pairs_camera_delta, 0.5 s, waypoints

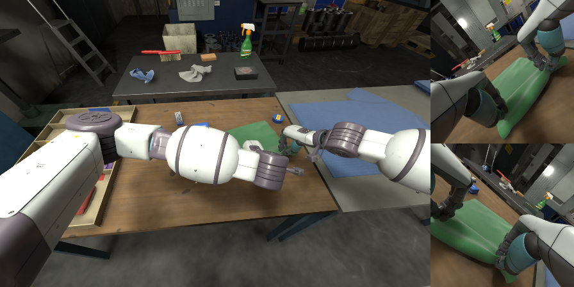R 297 23 701, -4 52 85, -42 -78 46, 1, tips 22 43 154, 30 63 155, 6 64 154. L 135 80 655, -4 52 85, 9 85 -52, 0, tips 18 -58 150, 29 -64 154, 6 -64 154. Base. Head -6 50. Camera 1406, 0 -64 -77

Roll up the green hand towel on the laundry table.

R: position x=+0 y=+0 z=+0 grip=-1 thumb thumb_x=+3 thumb_y=+33 thumb_z=-13 index index_x=-1 index_y=-20 index_z=-9 middle middle_x=+1 middle_y=-9 middle_z=-4 | L: position x=+3 y=+9 z=-6 rotation rx=+2.2 ry=-0.3 rz=+0.3 grip=+9 thumb thumb_x=+4 thumb_y=+15 thumb_z=+3 index index_x=+1 index_y=-10 index_z=+0 middle middle_x=+0 middle_y=-10 middle_z=+1 | base forward=+1 left=+0 turn_left=+0.0 | head pan=+0.0 tilt=-0.5
